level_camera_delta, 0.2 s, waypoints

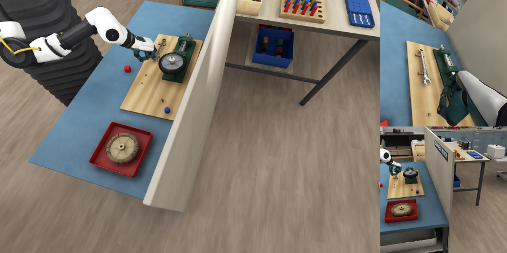R -203 566 634, 0 100 0, 85 0 53, 2, tips 18 34 106, 19 58 108, 7 45 64, -10 42 58, -22 41 52. Base. Camera 647, -2 89 45, 100 2 0

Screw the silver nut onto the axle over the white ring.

R541466489500490500498t500504499i501496498m500500500r500499501l500500500 B500500500
